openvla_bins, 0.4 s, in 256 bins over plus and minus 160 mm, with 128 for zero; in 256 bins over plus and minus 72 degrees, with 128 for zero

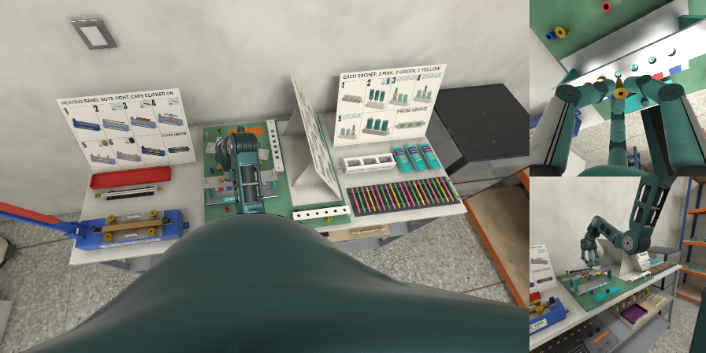R -103 -14 823, 0 47 88, 67 65 -35, 12, tips 0 -11 152, 15 9 152, -12 7 152. Base. Head -7 62. Camera 874, 0 -47 -88

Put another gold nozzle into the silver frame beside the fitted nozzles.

125 131 136 122 132 126 0 128 128 128 127 128 128 129 128 128 128 128 128 128 128
